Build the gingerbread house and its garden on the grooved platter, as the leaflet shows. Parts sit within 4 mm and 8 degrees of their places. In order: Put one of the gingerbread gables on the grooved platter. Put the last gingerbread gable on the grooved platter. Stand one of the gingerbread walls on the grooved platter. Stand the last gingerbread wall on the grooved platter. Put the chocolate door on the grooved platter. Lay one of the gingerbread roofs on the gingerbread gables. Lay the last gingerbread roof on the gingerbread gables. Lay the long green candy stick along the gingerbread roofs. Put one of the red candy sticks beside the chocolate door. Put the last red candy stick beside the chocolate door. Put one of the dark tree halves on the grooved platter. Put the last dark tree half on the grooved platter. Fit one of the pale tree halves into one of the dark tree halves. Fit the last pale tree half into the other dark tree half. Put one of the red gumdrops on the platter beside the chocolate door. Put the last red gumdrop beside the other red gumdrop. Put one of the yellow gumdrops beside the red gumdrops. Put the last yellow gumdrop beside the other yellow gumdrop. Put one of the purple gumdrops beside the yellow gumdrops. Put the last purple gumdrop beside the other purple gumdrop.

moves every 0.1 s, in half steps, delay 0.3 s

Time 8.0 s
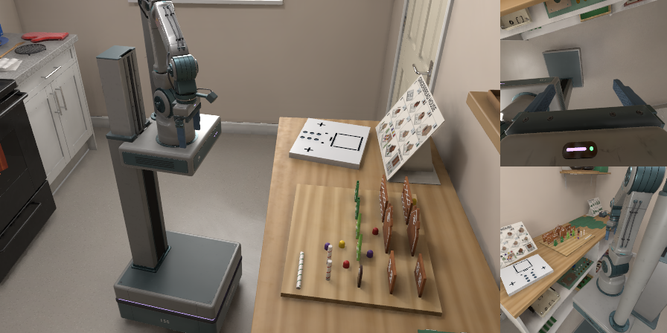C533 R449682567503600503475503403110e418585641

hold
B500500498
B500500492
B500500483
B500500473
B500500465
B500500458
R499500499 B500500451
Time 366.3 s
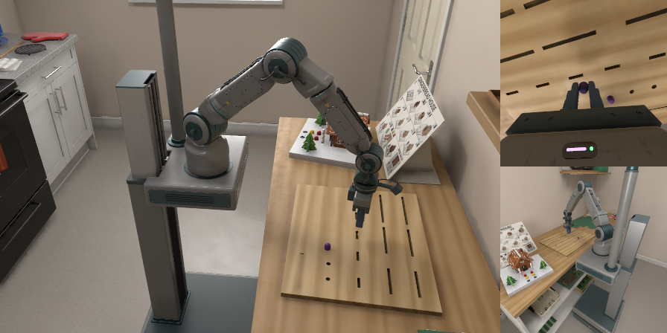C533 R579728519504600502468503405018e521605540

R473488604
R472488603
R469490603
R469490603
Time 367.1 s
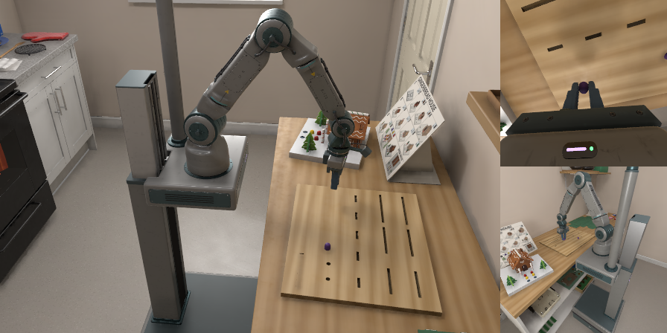C533 R566723562504600502468503405018e514592562

R469484603
R468484601
R468484601
R466486600
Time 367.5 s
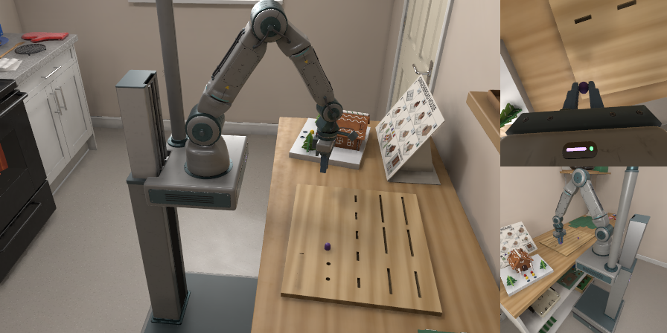C533 R560721583504600502468503405018e510589573

R468486599
R469486597
R471490602
R471494604
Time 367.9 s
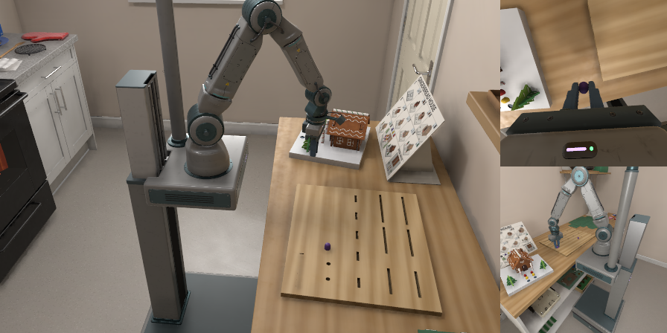C533 R553718604503600502468503405018e506587583

R472496603
R475494600
R483492600
R495492600
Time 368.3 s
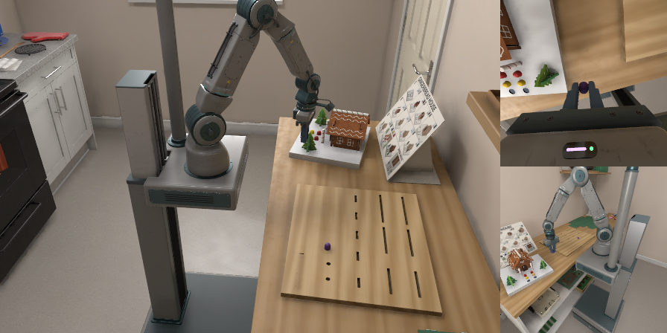C533 R546716625503600502468503405018e503587593

R506496600
R516500599
R531504601e532542550
R543506604
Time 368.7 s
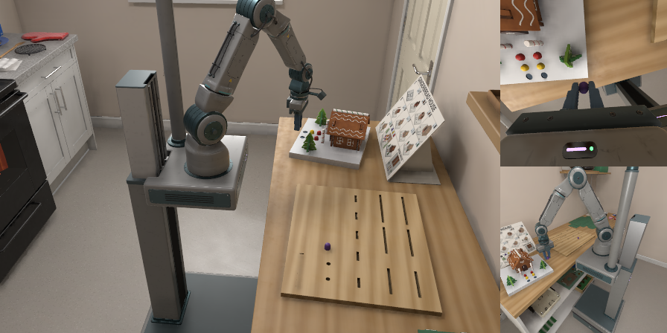C533 R542714646503600502468503405018e502590603

R544514597
R540524587501500499500
R530544568
R521564550
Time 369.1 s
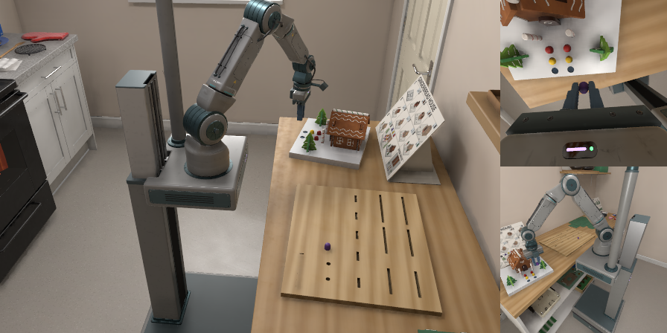C533 R548715667503600502468503405018e508598614

R511574531
R506572514
R503560506
R501546501
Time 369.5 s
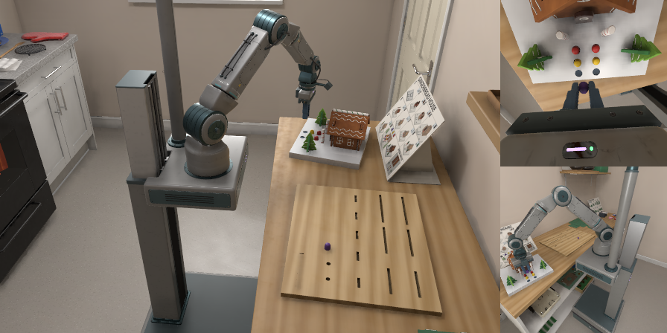C533 R554724682503600502468503405018e515610625

R501530499
R500516497
R500506497
hold
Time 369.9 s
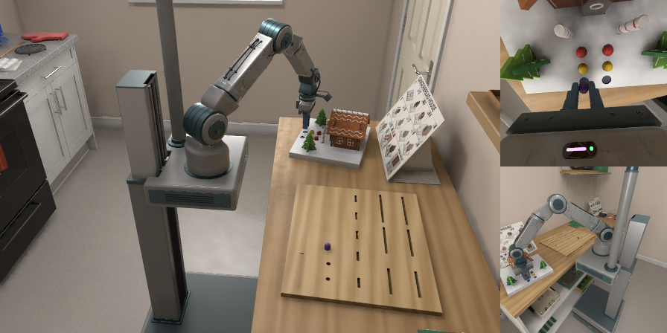C533 R555737685503600503468504405018e518619630

R500500500
hold
hold
R497500500
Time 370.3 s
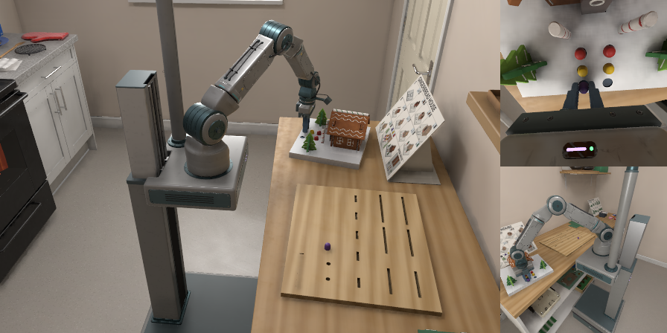C533 R555739684504600503468504405018e518620630

hold
R497502500
R499504501
R500504500
R500504500
hold
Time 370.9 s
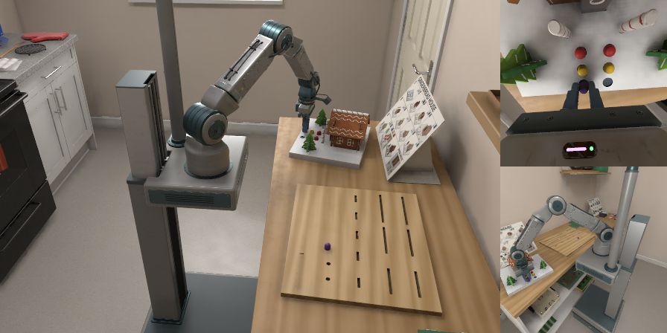C533 R554739685504600503468504405018e518620631

R500502500
R500502500
R499504499
R499504499
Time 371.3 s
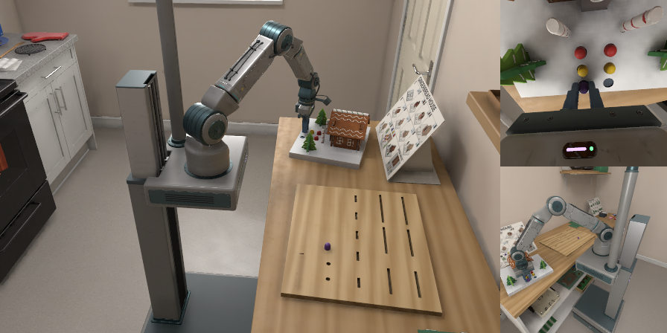C533 R554740685504600503468504405018e519620631

R499504499
R499506499
hold
R497498500
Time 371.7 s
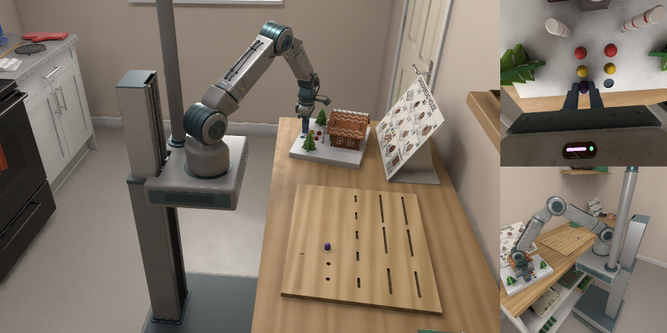C533 R554740685504600503468504405018e519620631

hold
R499496501
hold
hold
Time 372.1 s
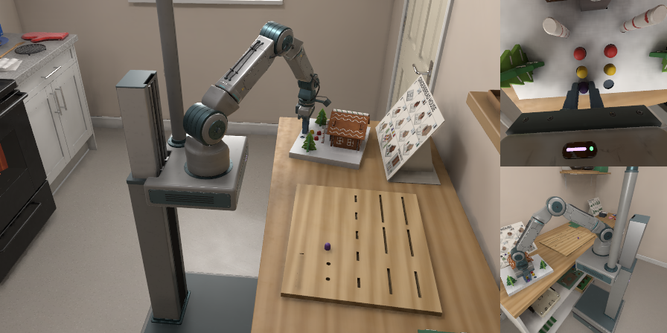C533 R554741684504600503468504405018e519621631

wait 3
R501500499
hold
hold
R500502500
hold
hold
R497502500
R497502500
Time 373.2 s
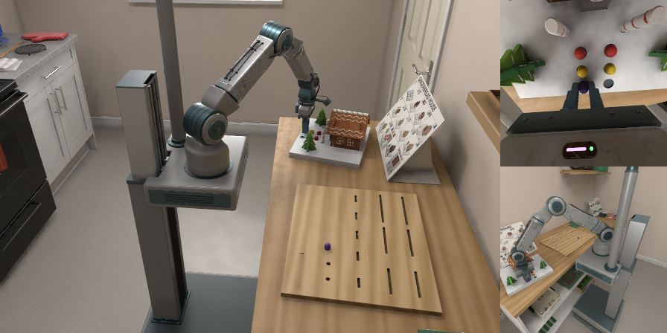C533 R554741685504600503468504405018e519621631

R497502500
R497502500
hold
hold
R499502501500500500514
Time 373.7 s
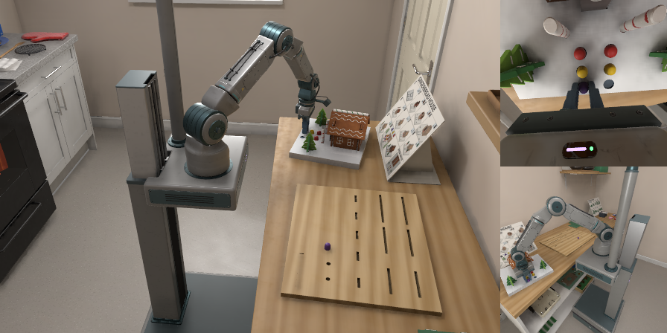C533 R554741684504600503468504405018e519621631

hold
R499502499
hold
hold
hold
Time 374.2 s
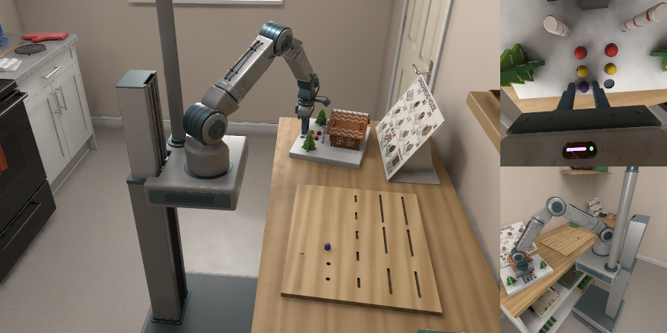C533 R554741685504600503468504405032e519621632

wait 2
R499494499500500500506
R499484499
R500468500
R500456500
R497442494
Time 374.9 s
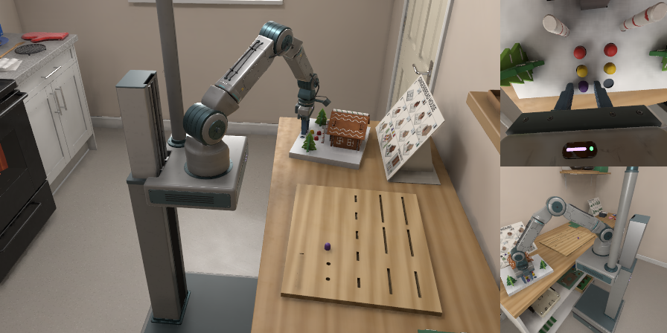C533 R554741685504600503468504405038e518621631

R496428487
R490416470
R486414455
R478434438
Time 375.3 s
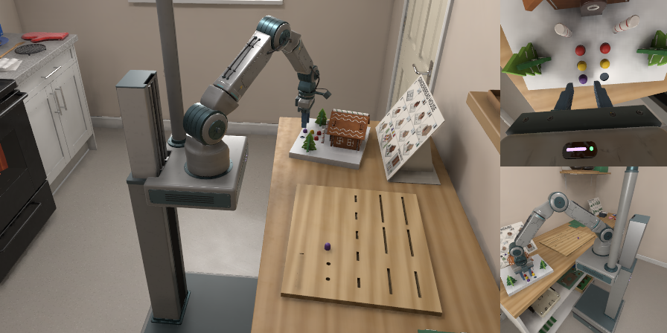C533 R554731684504600503468504405038e516615629

R470462423
R466484413
R463494408
R466496402
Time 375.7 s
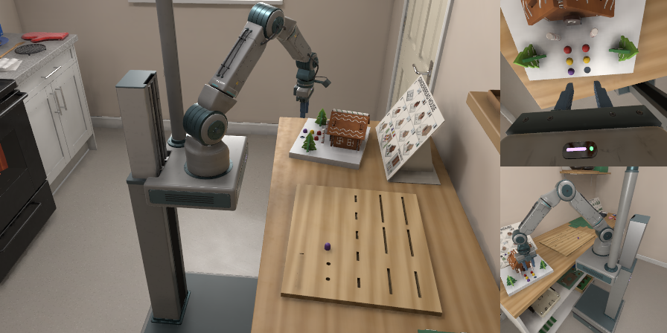C533 R550715674504600503468504405038e510603619

R470496398
R478500395
R487506395
R500510397
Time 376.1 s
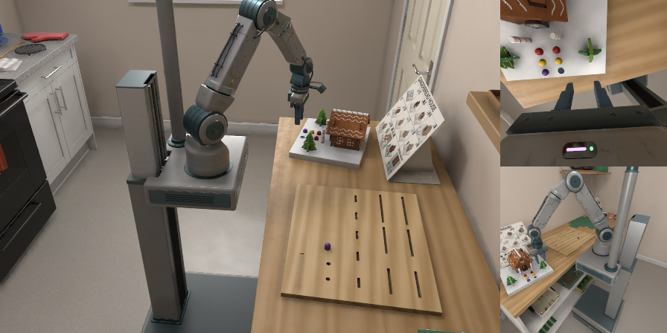C533 R543714654504600503468504405038e504593608

R508512397
R510510395
R508508394
R508510394
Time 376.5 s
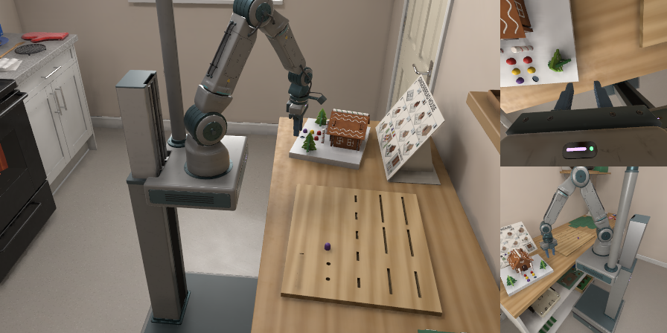C533 R542715633504600503468504405038e500587597

R508516391
R508516388
R508514386
R508512388
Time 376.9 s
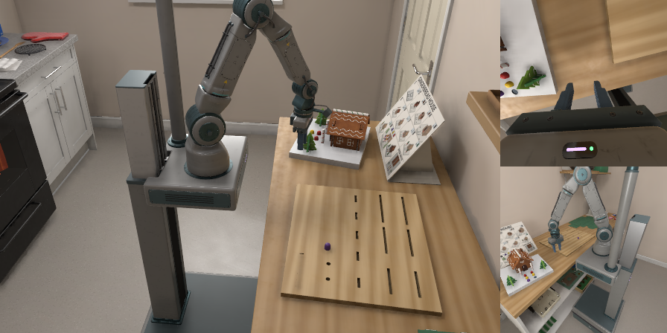C533 R544718611504600503468504405038e500585588

R510512390
R511510391
R508506391
R508506391
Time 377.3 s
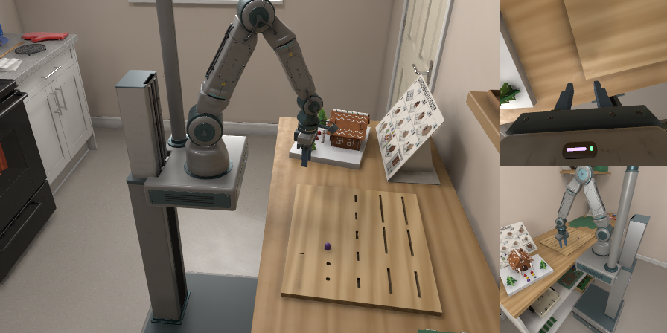C533 R546721587504600503468504405038e502585578

R508508394e508510442
R511508394
R512506395
R512506395
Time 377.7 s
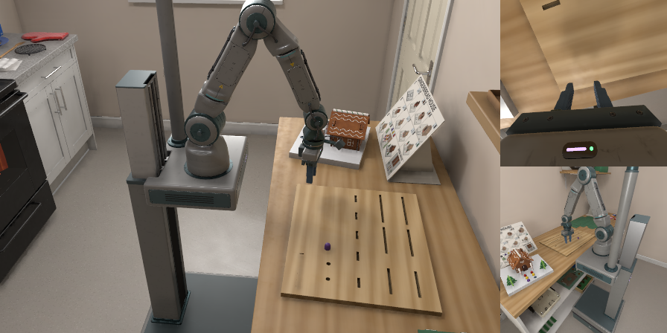C533 R548722565504600503468504405038e504586567

R511506397
R511508397
R511510394
R510512393
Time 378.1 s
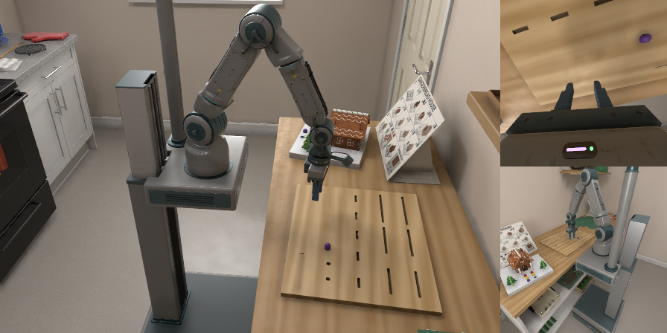C533 R551724543504600503468504405038e505589555

R510512393
R508518402
R509526418
R506542446
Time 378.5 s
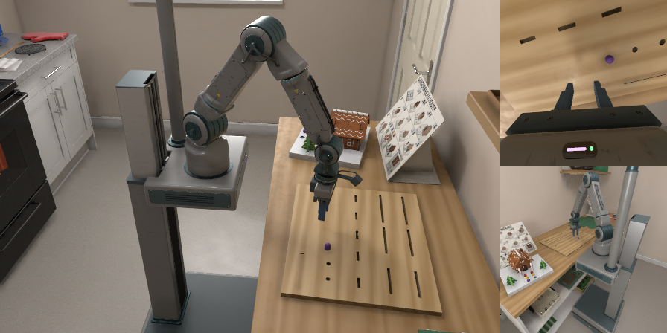C533 R553726521504600503468504405038e507593543

R505552473
R501552493
R500542500
R499530501
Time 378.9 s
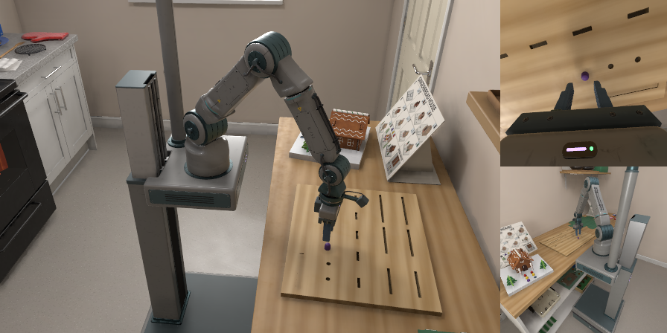C533 R555733506504600503468504405038e510600533

R499520501
R501510501
hold
hold
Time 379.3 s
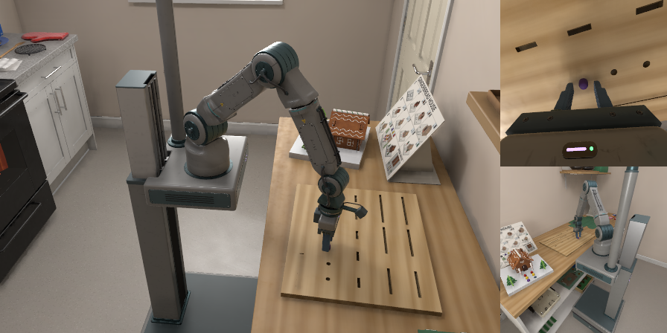C533 R555741506504600503468504405038e514606529

hold
R500500500500500500497
R501500499
R503502497500500500497
hold
